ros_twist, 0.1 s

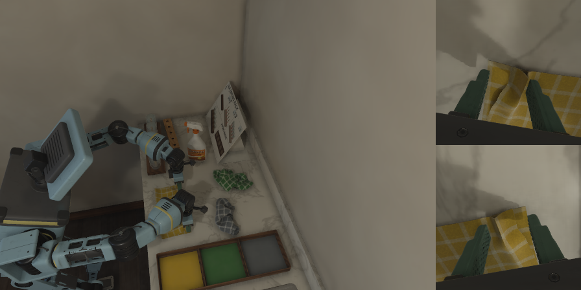R 636 -109 33, 0 0 -100, 0 -100 0, 46. L 631 138 34, 0 0 -100, 0 -100 0, 46. Base. Camera 584 -930 1396, 16 68 -71, 97 -22 1

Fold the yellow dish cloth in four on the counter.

right_twist: {linear: {x: 0.002, y: 0.001, z: 0.106}, angular: {x: 0.00, y: 0.00, z: 0.00}}
right_gripper: {position: 0.046}
left_twist: {linear: {x: -0.002, y: 0.000, z: 0.107}, angular: {x: 0.00, y: 0.00, z: 0.00}}
left_gripper: {position: 0.046}
cmd_vel: {linear: {x: 0.000, y: 0.000}, angular: {z: 0.00}}
